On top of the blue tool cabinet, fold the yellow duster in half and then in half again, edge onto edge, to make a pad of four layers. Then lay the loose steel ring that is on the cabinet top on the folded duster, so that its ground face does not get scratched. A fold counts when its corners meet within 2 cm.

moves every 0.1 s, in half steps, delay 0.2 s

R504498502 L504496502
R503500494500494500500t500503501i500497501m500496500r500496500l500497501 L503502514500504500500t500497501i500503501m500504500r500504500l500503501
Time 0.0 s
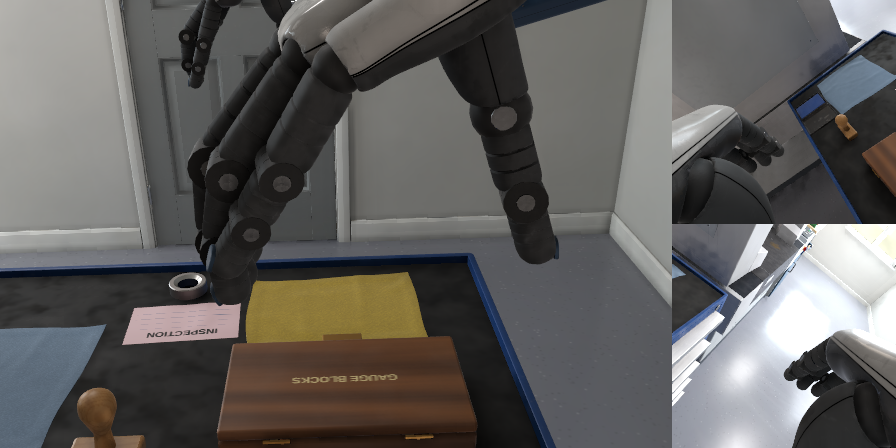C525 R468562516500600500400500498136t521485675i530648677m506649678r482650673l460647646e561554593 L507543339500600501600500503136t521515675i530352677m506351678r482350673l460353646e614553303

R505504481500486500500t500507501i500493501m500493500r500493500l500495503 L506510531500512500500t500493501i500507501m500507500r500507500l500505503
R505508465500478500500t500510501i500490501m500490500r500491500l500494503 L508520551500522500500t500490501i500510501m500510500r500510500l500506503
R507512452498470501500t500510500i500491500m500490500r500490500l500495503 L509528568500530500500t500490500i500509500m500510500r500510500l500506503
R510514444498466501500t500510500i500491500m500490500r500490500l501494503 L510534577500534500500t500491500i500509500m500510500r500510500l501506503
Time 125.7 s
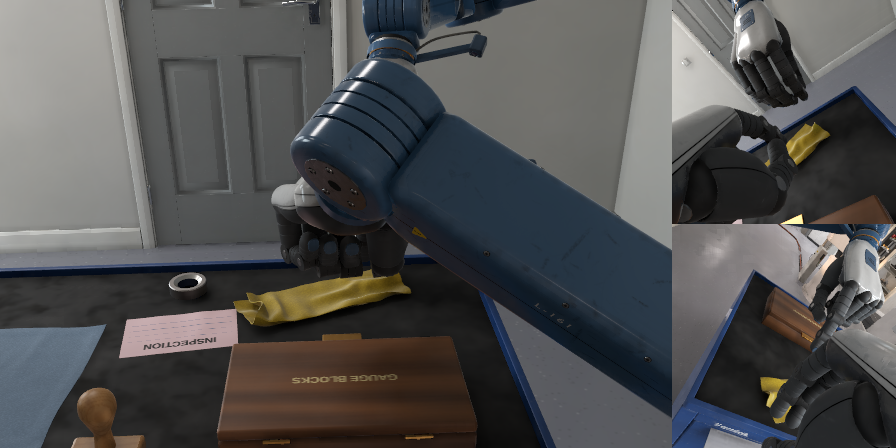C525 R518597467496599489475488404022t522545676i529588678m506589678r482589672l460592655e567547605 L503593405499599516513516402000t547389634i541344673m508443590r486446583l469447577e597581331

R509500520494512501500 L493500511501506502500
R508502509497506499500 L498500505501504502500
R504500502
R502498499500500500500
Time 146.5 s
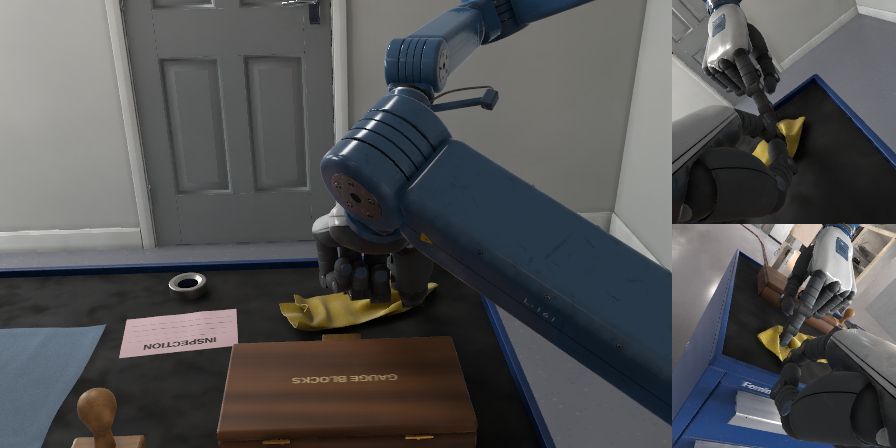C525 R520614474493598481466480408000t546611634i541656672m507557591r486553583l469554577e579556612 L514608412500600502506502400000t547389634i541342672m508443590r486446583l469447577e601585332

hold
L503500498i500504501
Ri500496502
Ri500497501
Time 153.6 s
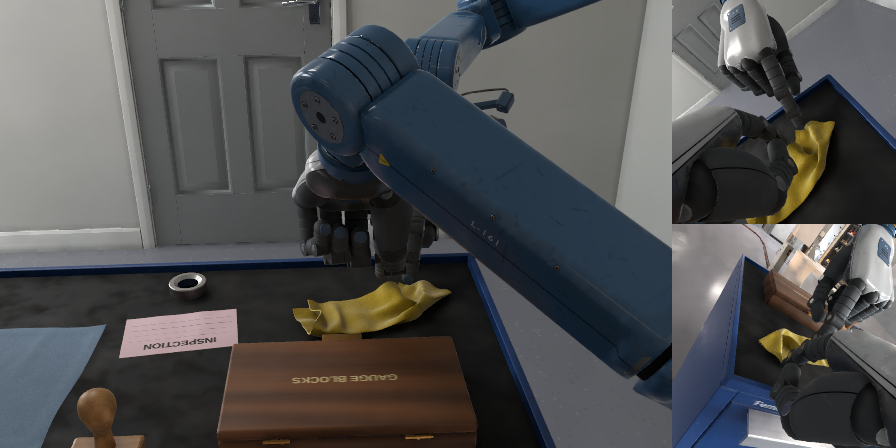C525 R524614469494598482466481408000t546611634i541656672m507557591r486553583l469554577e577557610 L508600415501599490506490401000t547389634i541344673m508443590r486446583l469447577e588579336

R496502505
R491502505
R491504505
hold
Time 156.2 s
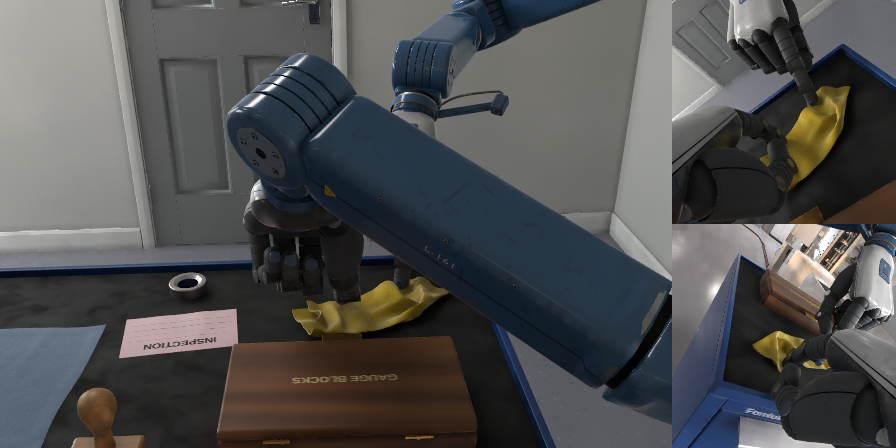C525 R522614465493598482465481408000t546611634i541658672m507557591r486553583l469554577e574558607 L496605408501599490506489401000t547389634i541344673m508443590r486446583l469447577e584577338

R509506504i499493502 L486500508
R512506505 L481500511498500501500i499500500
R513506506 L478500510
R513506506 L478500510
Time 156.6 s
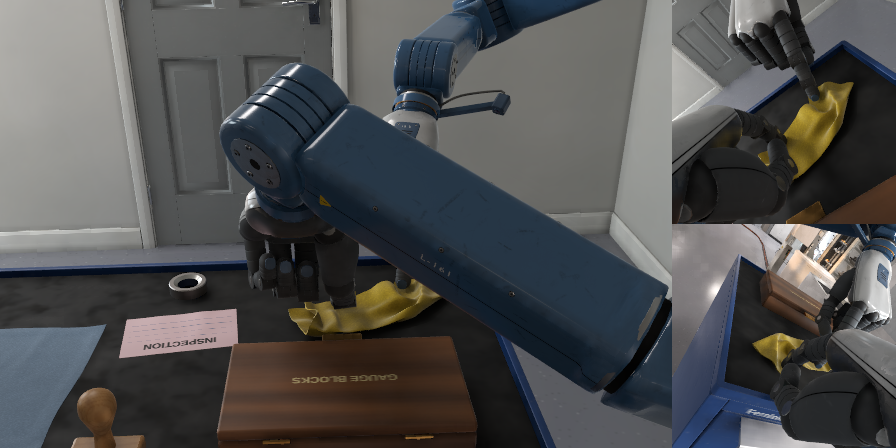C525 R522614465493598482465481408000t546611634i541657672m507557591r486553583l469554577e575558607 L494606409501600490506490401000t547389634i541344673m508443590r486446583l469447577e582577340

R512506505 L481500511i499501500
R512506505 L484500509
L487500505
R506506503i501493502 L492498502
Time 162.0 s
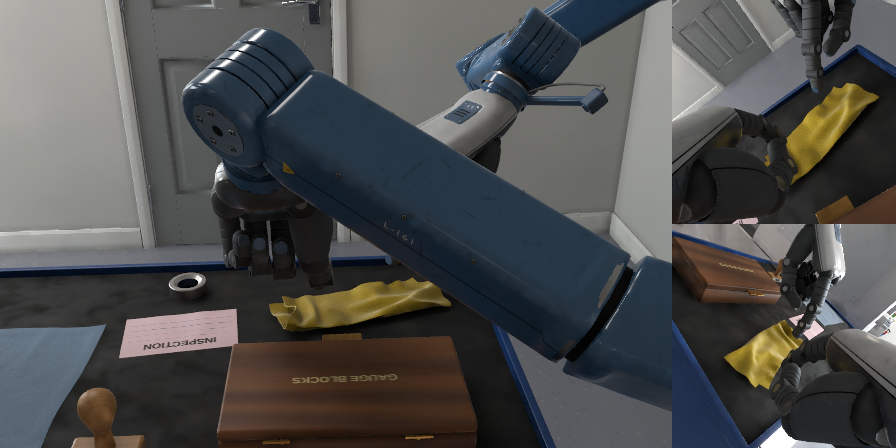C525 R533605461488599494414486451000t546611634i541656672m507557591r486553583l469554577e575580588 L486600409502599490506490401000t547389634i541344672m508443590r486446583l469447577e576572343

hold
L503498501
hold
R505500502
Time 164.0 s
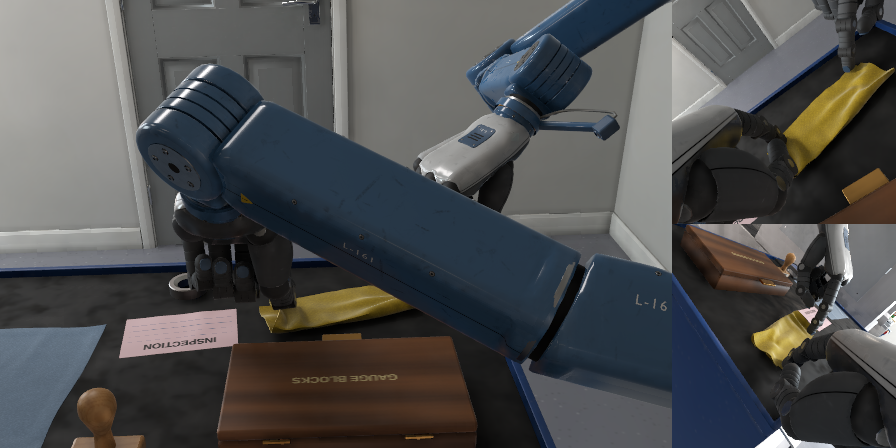C525 R538613461486599492414484451000t546611634i541658671m507557591r486553583l469554577e581584590 L479606409501600490505490401000t547389634i541343672m508443590r486446583l469447577e573572348

Ri499494503
Ri499493503
Li499502500
hold
hold
Ri499493503
hold
Ri499492502 Li500502501
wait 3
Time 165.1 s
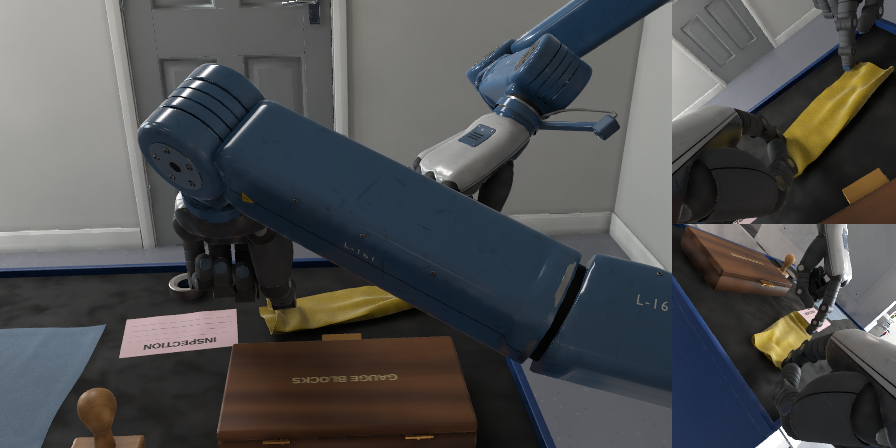C525 R538613461486599492414484451000t546611634i541656672m507557591r486553583l469554577e581584590 L479606409501600490506490401000t547389634i541344672m508443590r486446583l469447577e573572348

hold
L497500499
Ri500493503 L495500498
L492498498
L492500498
Li499501501
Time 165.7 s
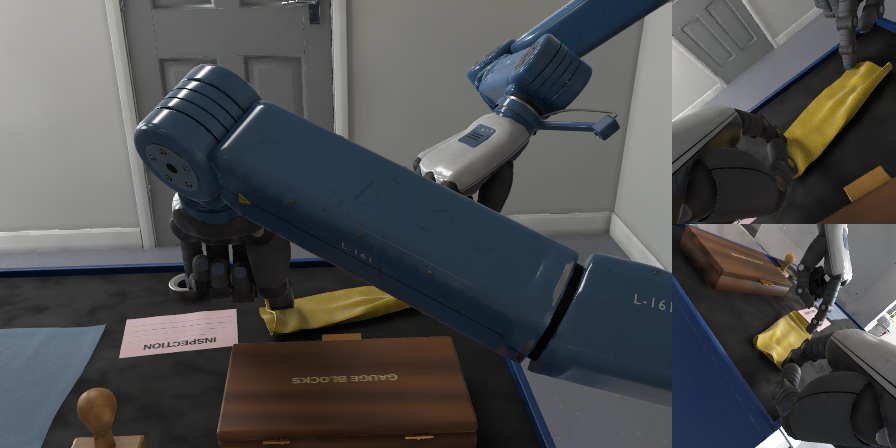C525 R538613461486599492414484452000t546611634i541656672m507557591r486553583l469554577e581584590 L478606408501600490505490401000t547389634i541344672m508443590r486446583l469447577e572571348

hold
Ri499494502
Li498501500
L503500501
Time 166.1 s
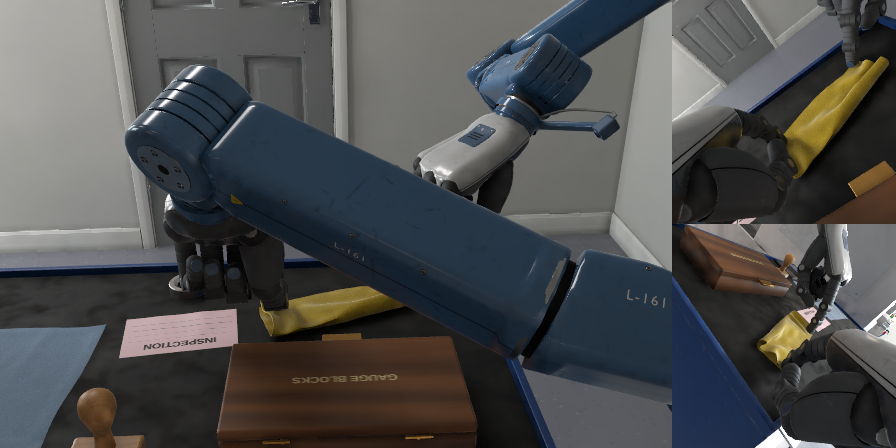C525 R538613461486599492414484452000t546611634i541656672m507557591r486553583l469554577e581584590 L477606408501600490505490401000t547389634i541345673m508443590r486446583l469447577e572571349

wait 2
Li499500500
hold
R504500502
R504492502
R501484502
R498480501
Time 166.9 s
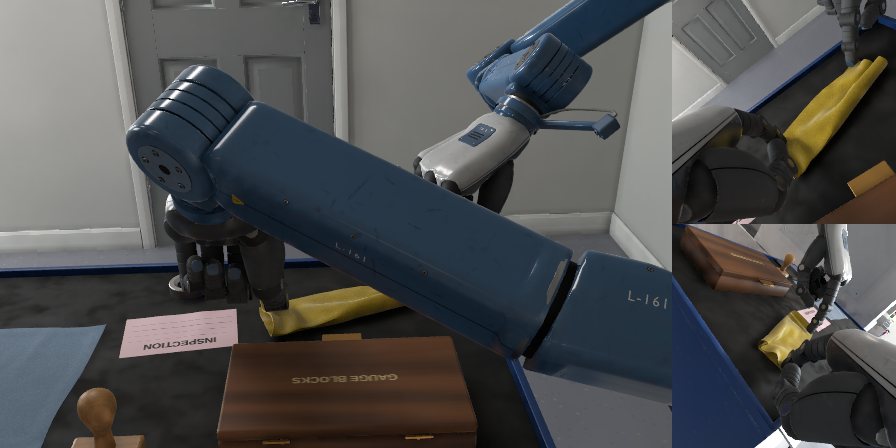C525 R538612461486599492414485452000t546611634i541654673m507557591r486553583l469554577e581584590 L477606408501600490505490401000t547389634i541344672m508443590r486446583l469447577e572571348

R496476498i501502499
R495476496i501505498
R495480496i501505498
Ri500503499
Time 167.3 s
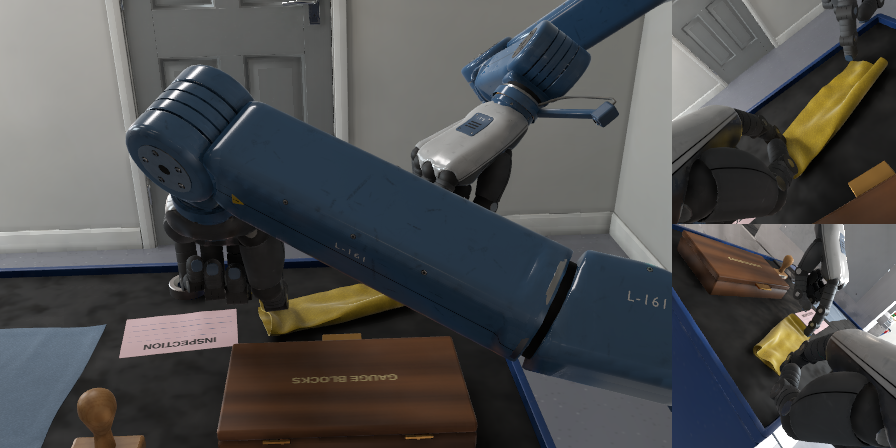C525 R537608461487599493414486451000t546611634i541653673m507557591r486553583l469554577e578582588 L477606408501600490506490401000t547389634i540344672m508443590r486446583l469447577e572571348

hold
Li500501501
hold
R503502498
R505512488
R505518485e497506490
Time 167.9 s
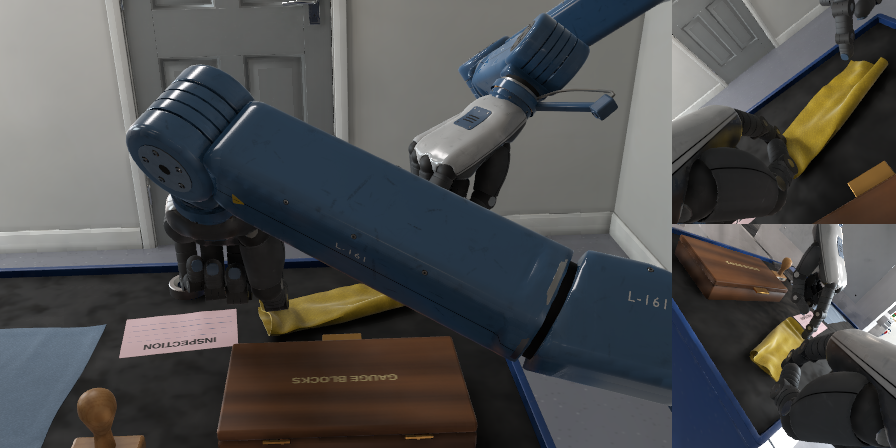C525 R536607461488599493414486451000t546611634i541656672m507557591r486553583l469554577e577582588 L477606408501600490506490401000t547389634i540344673m508443590r486446583l469447577e572571348

R504520495 Li501501500
R500518504
R499518507
R501514506 L506490503
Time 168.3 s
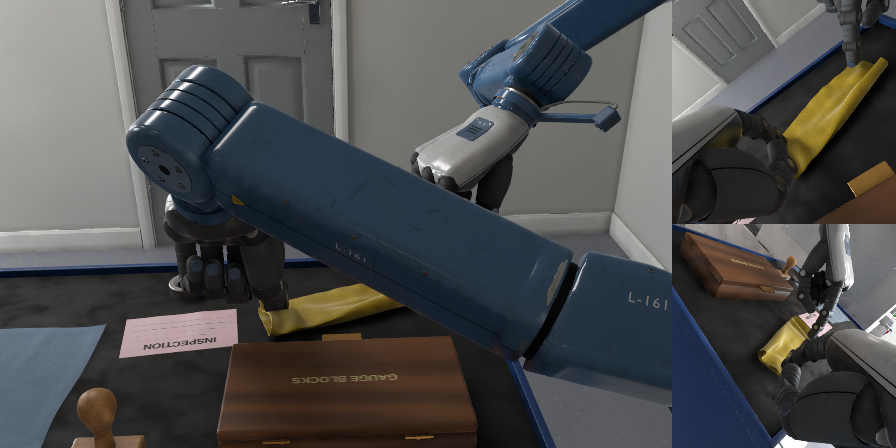C525 R537611459488599494414486451000t546611634i541656672m507557591r486553583l469554577e577583587 L476606408501600491506491401000t547389634i541344672m508443590r486446583l469447577e572571348

R503510505 L514470504i500501500
L531458506
Ri499497502 L556464510i500499500
R503506501i499496502 L580480512
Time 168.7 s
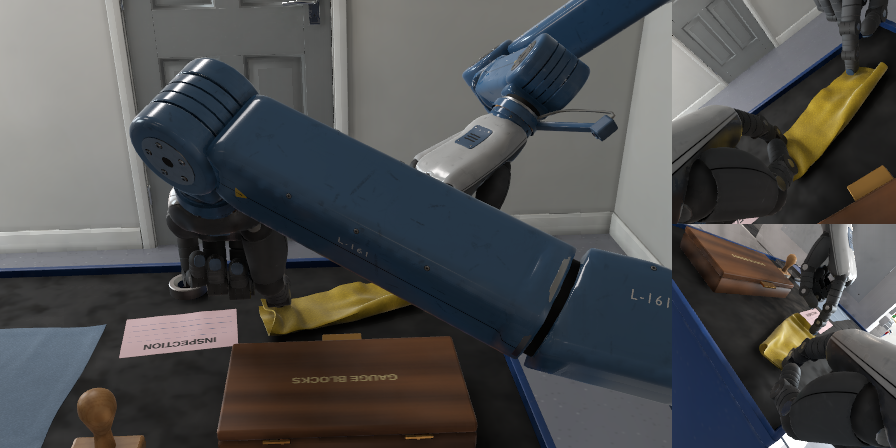C525 R536613459486599492414484451000t546611634i542658671m507557591r486553583l469554577e579584588 L478602408500599490506490401000t547389634i541345673m508443590r486446583l469447577e573571346

Ri499495502 L596488512
L602494513
Ri499494502 L593498514
L580504512
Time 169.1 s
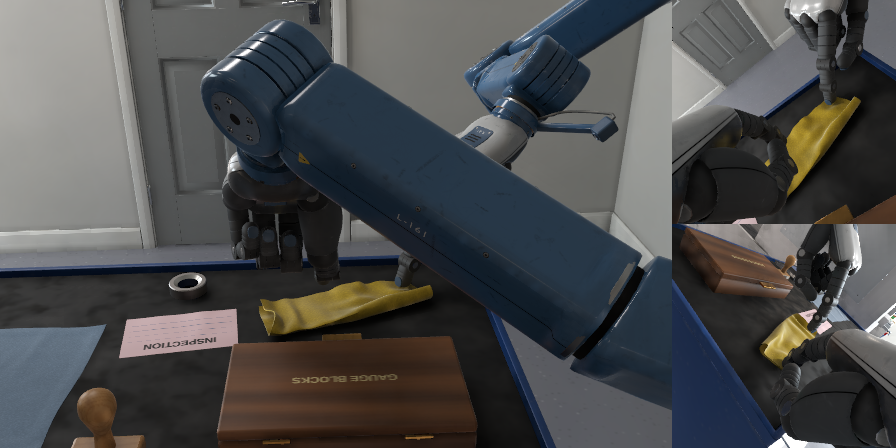C525 R536613459486599492414484451000t546611634i541659671m507557591r486553583l469554577e580584588 L496598411499599489506489401000t547389634i541344673m508443590r486446583l469447577e583576338

Ri499493503 L569512512
L554518511
Ri499492503 L536520507
Ri499492503 L521518500
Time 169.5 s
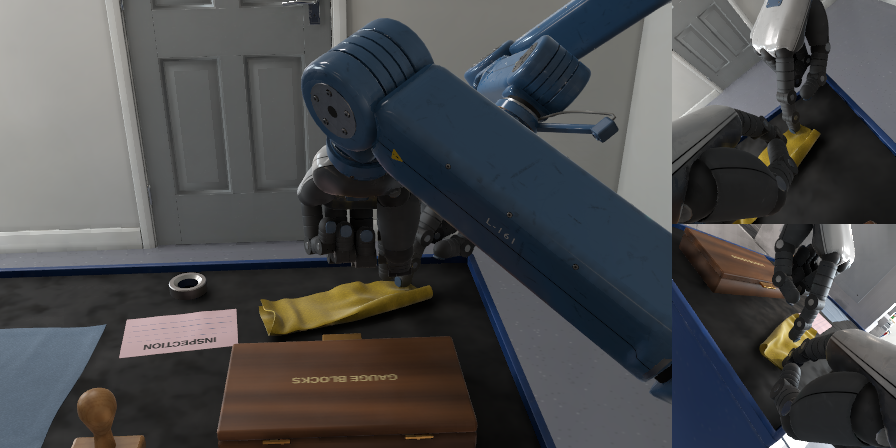C525 R536613459486599492414484451000t546611634i541658671m507557591r486553583l469554577e580584588 L512599413499599489506489401000t547389634i541344673m508443590r486446583l469447577e592579333

L513512490
Ri499491503 L510508481
L509506479
Ri499491503 L508508482
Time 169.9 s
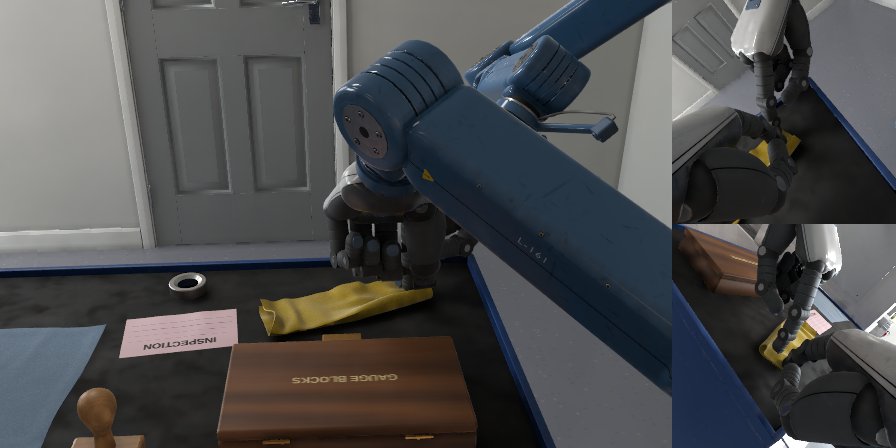C525 R536613459486599492414483451000t546611634i541658672m507557591r486553583l469554577e580584588 L516603412500599489506489401000t547389634i541344673m508443590r486446583l469447577e596580330

L506510487
L505508493
L503504498
Ri499491503 Li500501500
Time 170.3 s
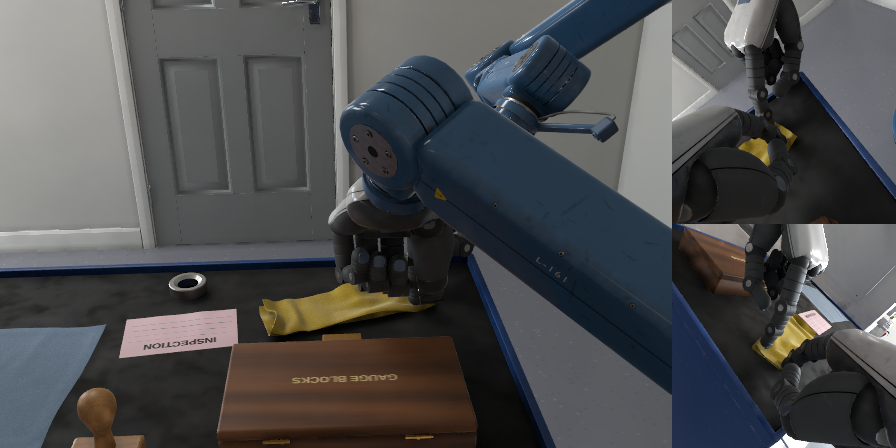C525 R536613459486599492414483452000t546611634i541657672m507557591r486553583l469554577e580584588 L518605408500599490506490401000t547389634i541344673m508443590r486446583l469447577e599580328

L503500501
hold
L504492502i500502500
L507478508
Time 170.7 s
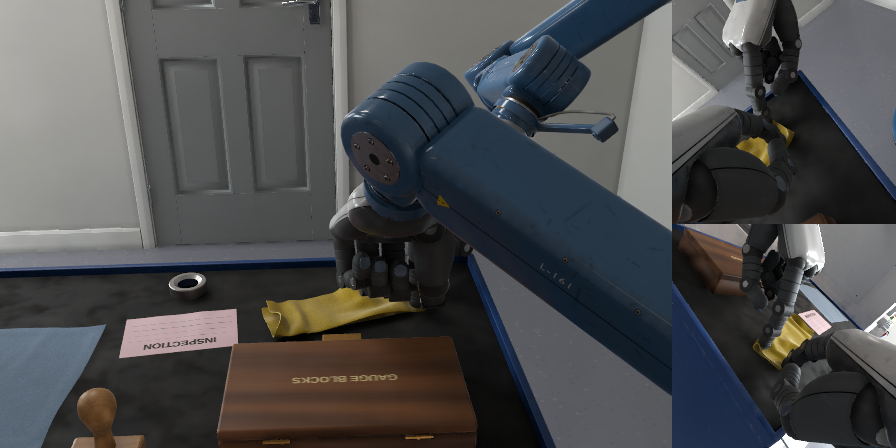C525 R536613459485599492414483452000t546611634i541656672m507557591r486553583l469554577e580584588 L518606408501599490506490401000t547389634i541343672m508443590r486446583l469447577e599580328

L510472513e487500510
L516476516i500499500
L520490514
L516504505
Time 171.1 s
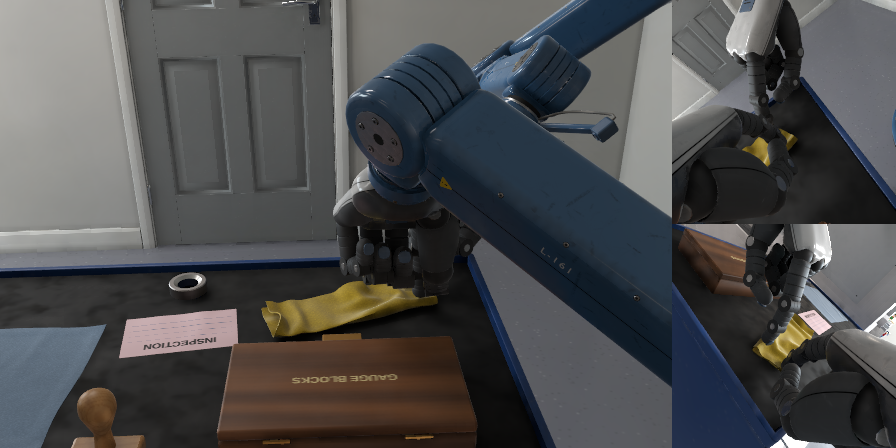C525 R536613459485599492414483452000t546611634i541656672m507557591r486553583l469554577e580584588 L520602410500599489506489401000t547389634i541344672m508443590r486446583l469447577e598580329

L510512497
L505514493
L504514491
L505512493
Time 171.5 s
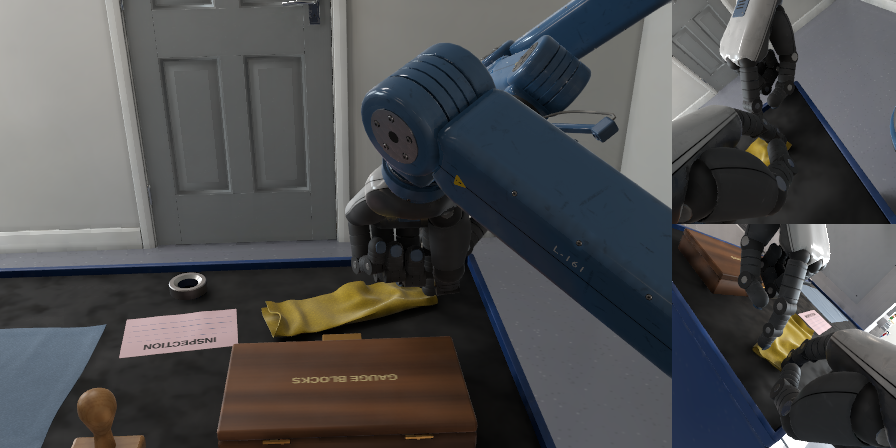C525 R536613459486599492414483452000t546611634i541656672m507557591r486553583l469554577e580584588 L522604409500599489506489401000t547389634i541344672m508443590r486446583l469447577e600581328

L504508495
Ri498492503
hold
hold
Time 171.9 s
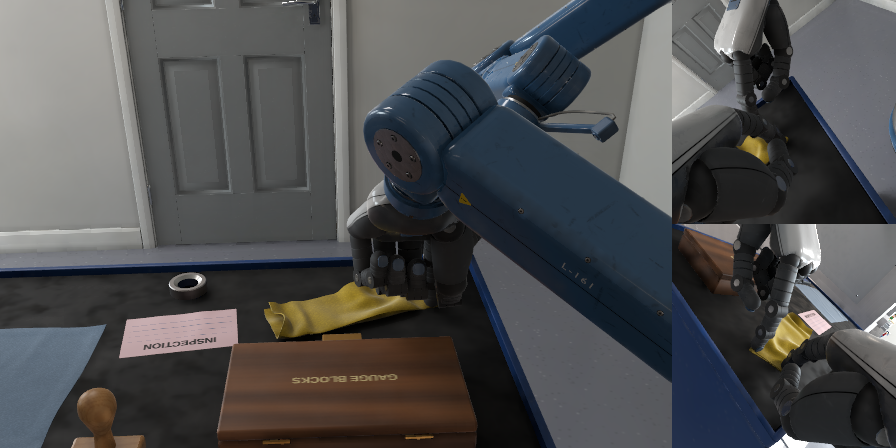C525 R536613459485599492414483452000t546611634i541656672m507557591r486553583l469554577e580584588 L522606408501599490506490401000t547389634i541343672m508443590r486446583l469447577e602581327

R498486505 L500492500i500502501
R491464505 L500484500
R478452498503500494500 L500480500
R467450487502500492500i501505498 L500478500
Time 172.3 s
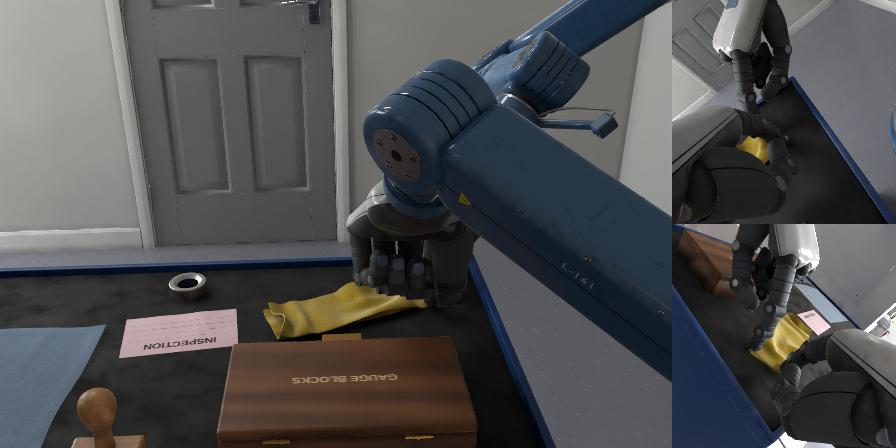C525 R535610460486599492414484451000t546611634i539649675m507557591r486553583l469554577e578583588 L522604408501599490506490401000t547389634i541344672m508443590r486446583l469447577e602581327

R444452470502502492500i502507497e441466453 L499478498i500499500
R426456455503502489500i502506498 L499482494
R413456448502500487500 L498486492504500500500
R412458446502500487500i500501500 L497488490507500501500
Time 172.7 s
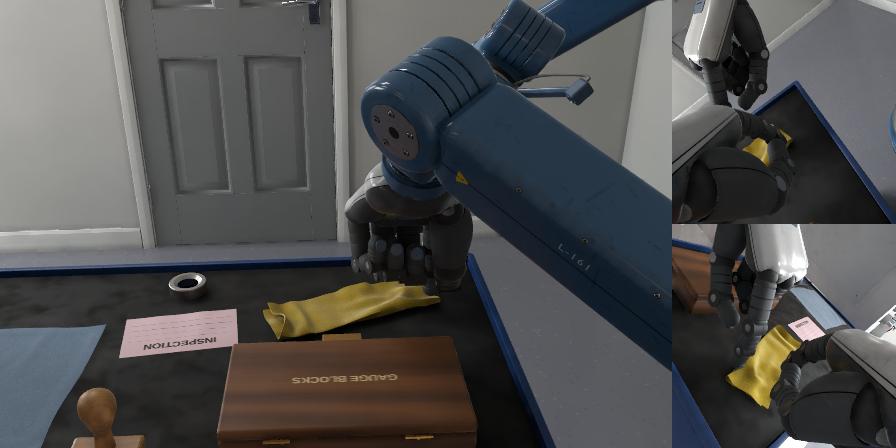C525 R524600454493600494413491452000t546611634i541655673m507557590r486553583l469554577e566576578 L521600407500599489506489401000t547389634i541344672m508443590r486446583l469447577e600579326

R410462447501502490500 L499490489509500500500
R411470449499502494500 L498490488509500500500
R410480450e462468437 L498490488507500501500
R408488451 L496490489508500502500
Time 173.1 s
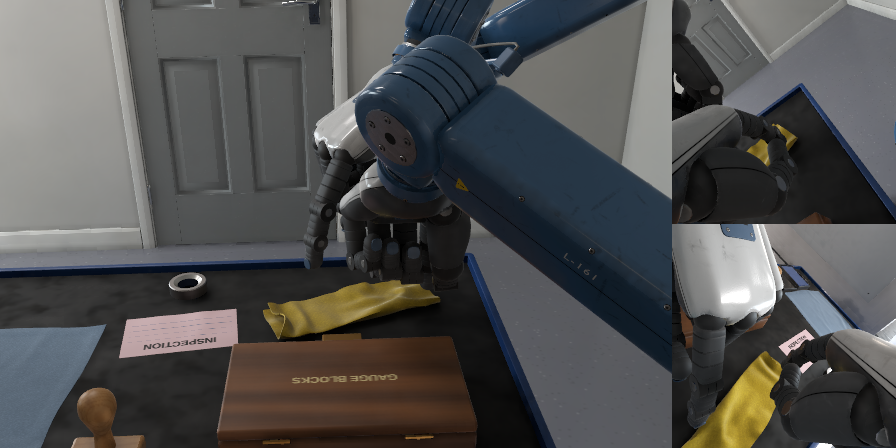C525 R504593442503600496412501452000t546611634i541656673m507557590r486553583l469554577e554569562 L520598405501600496505496400000t547389634i541344673m508443590r486446583l469447577e602579325

R412494454 L496492489508500502500
R424496460 L496494489507498501500
R446496473 L498494492506500499500
R469498486 L500494496
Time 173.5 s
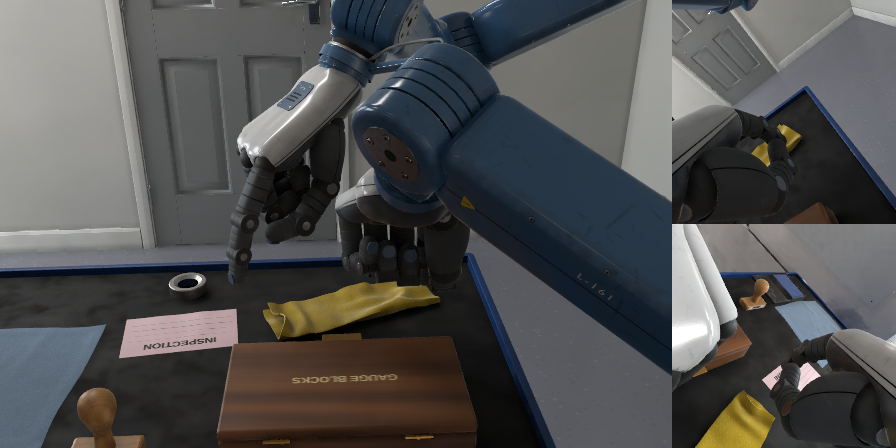C525 R485592431504600496412502452000t546611634i541656673m507557590r486553583l469554577e548563549 L519597402499600502506502400000t547389634i541344673m508443590r486446583l469447577e604579323

R486500496
hold
R502498503
hold
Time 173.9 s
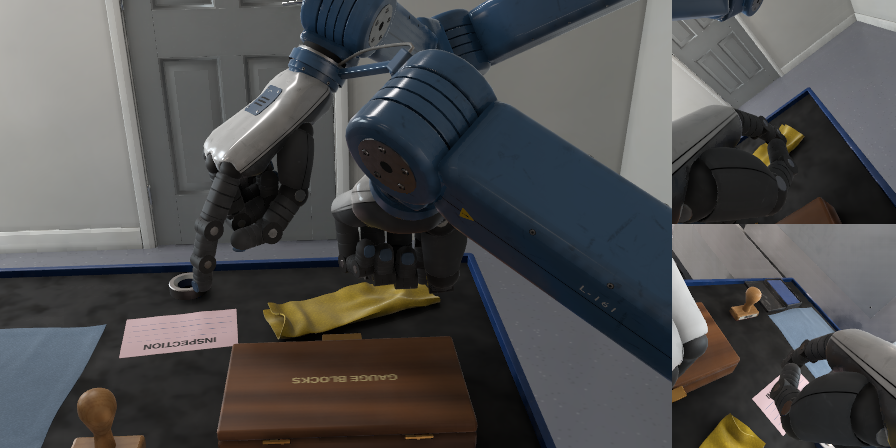C525 R481592429503600496412500452000t546611634i541656673m507557590r486553583l469554577e547562546 L518597401500600503505503400000t547389634i541344673m508443590r486446583l469447577e605579323

R503498501500500500500
hold
L502498503
R502498503
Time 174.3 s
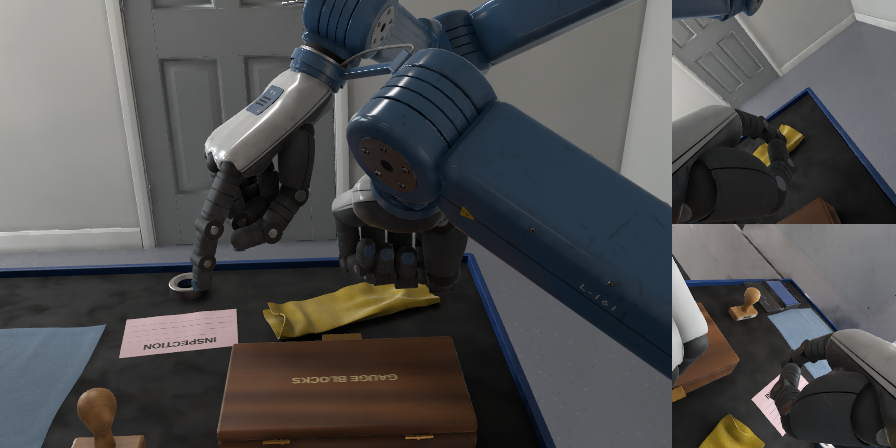C525 R481592428503600496412500452000t546611634i541656673m507557590r486553583l469554577e547562546 L518597401500600503505503400000t547389634i541344673m508443590r486446583l469447577e605579323

hold
hold
hold
Rt500498503i499500500m500500501
Rt498479522i497498502m500496516r500497506l501499501
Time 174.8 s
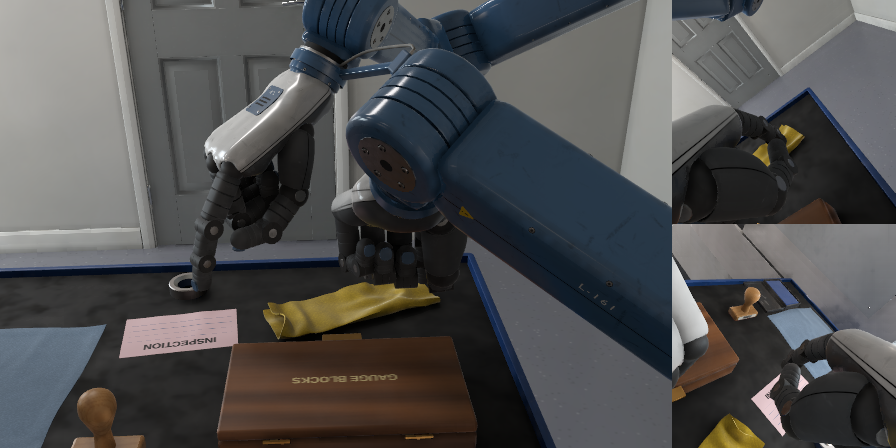C525 R481592429503600496412500452000t546611634i541656673m507557590r486553583l469554577e547562546 L518597401500600503505503400000t547389634i541344673m508443590r486446583l469447577e604579323

Rt491438543i493496503m500514557r499499540l502494519
Rt484403538i491492504m499560579r497537580l500507556
Rt482411518i493494503m499590561r496585577l493555572
Rt484437498m498571524r497594539l495595543
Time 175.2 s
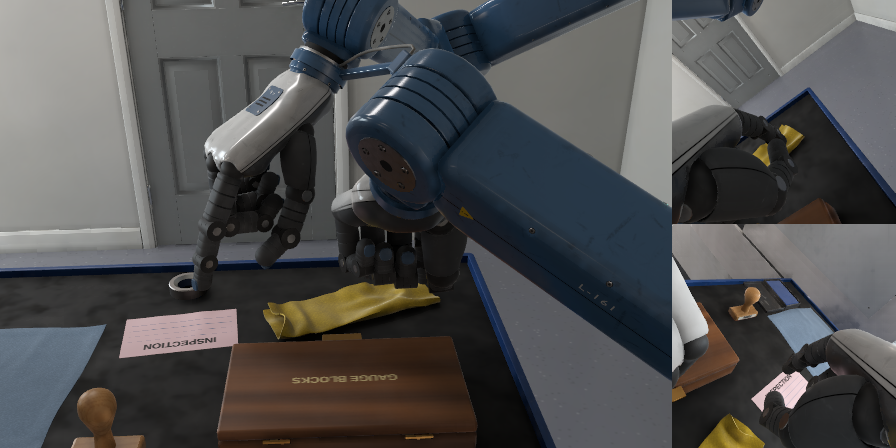C525 R481592429503600496412500452044t538548677i533652676m507575654r485555634l467546606e547562546 L518597401500600503505503400000t547389634i541344673m508443590r486446583l469447577e604579323

Rt491470494l494573509
Rm500511499r500521497l496531493
Rl498512494
Rl498509496
